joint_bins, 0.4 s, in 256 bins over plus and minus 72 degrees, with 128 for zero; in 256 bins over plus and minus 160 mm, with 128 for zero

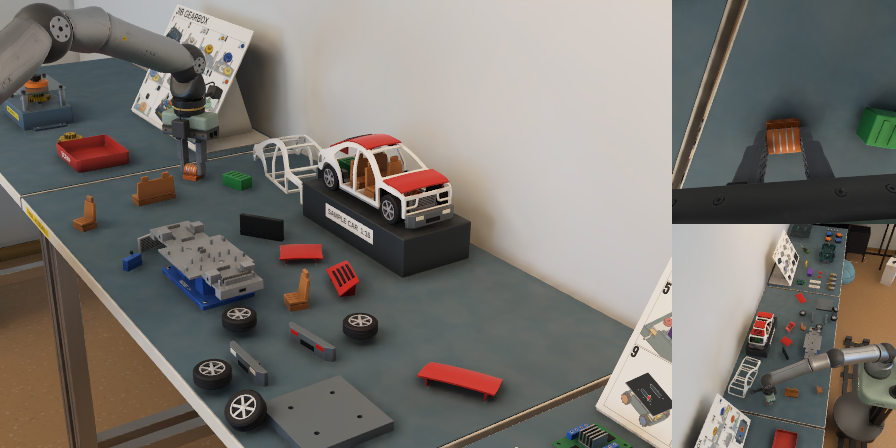R joints -36 64 -17 53 17 66 -10, 651 332 23, 0 0 -100, 52 -86 0, 31. Torso joints 525. Base. Camera -83 -1351 671, 50 77 -39, 84 -54 0

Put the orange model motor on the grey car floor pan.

128 126 128 129 128 129 128 1 128 128 128 128
